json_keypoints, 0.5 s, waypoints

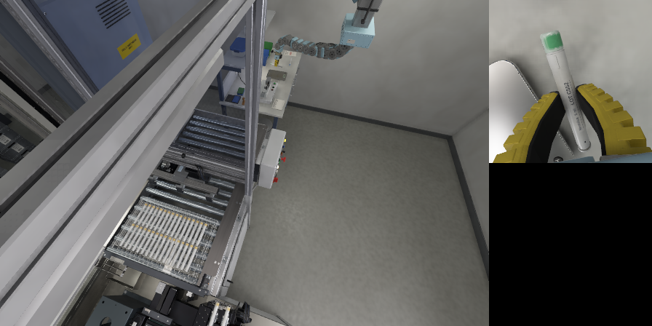R 447 620 46, 0 1 -100, 99 -13 0, 16. Base. Camera -1783 293 1379, 51 17 -84, 31 -95 0
{"arm": {"points": [446.9, 619.0, 165.7, 429.4, 622.1, 45.6, 465.5, 617.2, 45.8]}, "base": [0.0, 0.0, 0.000]}

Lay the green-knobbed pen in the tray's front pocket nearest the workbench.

{"arm": {"points": [446.6, 618.2, 204.5, 430.9, 620.6, 84.5, 462.9, 616.3, 84.5]}}
